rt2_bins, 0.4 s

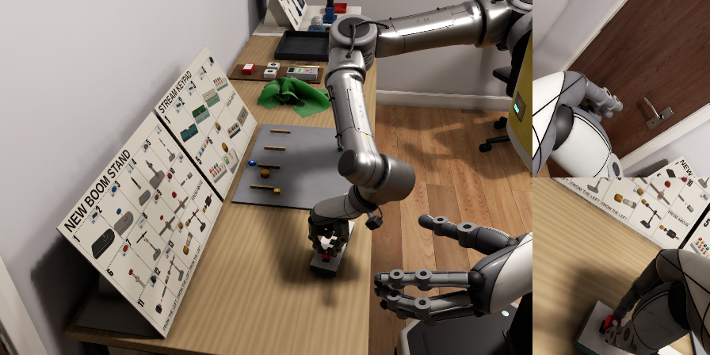R 517 118 51, 0 0 -100, 95 -31 0, 3, tips 16 37 134, 17 65 136, 7 47 75, -11 44 66. L 439 466 387, 84 -51 -20, -50 -86 10, 104, tips 9 10 133, 25 -112 135, 6 -113 135, -11 -113 131. Base. Camera 558 898 794, 9 -81 -58, -100 -8 -3

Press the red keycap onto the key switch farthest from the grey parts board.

0 128 129 122 128 128 128 254 128 128 128 128 128 128 128 128 128 128 128 128 128 128 128 128 128 128 0 128 128 128 128 128 128 128 128 128 128 128 128 128 128 128
